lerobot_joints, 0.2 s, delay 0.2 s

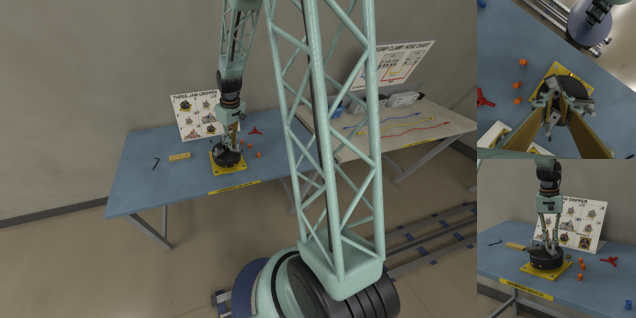R joints -5 33 116 0 31 -22, 697 56 145, 0 0 -100, -47 88 0, 19. Torso joints 167. Camera 56 190 745, 65 -17 -74, -26 -97 0
{"j1.pos": -4.9, "j2.pos": 33.0, "j3.pos": 116.4, "j4.pos": -0.4, "j5.pos": 30.6, "j6.pos": -22.5, "grip.pos": 11, "t1.pos": 166.9}

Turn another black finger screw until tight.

{"j1.pos": -5.3, "j2.pos": 32.7, "j3.pos": 117.1, "j4.pos": -0.4, "j5.pos": 30.0, "j6.pos": -59.5, "grip.pos": 11, "t1.pos": 166.9}
